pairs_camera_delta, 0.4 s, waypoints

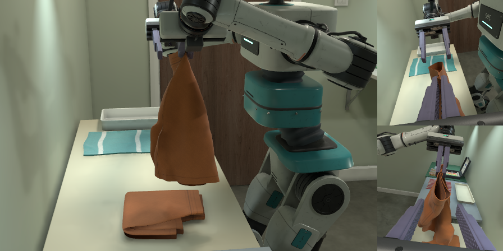R -33 -182 1209, 13 59 -80, -99 4 -13, 65. L -9 -167 1078, -12 18 98, 99 -4 13, 5. Base. Camera 1344, 0 -95 -30

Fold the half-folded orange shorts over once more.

R: position x=+5 y=+25 z=-32 rotation rx=+0.0 ry=+0.1 rz=+0.1 | L: position x=+0 y=+0 z=+0 rotation rx=+0.1 ry=+0.1 rz=+0.1 grip=-5 | base forward=+0 left=+0 turn_left=+0.0
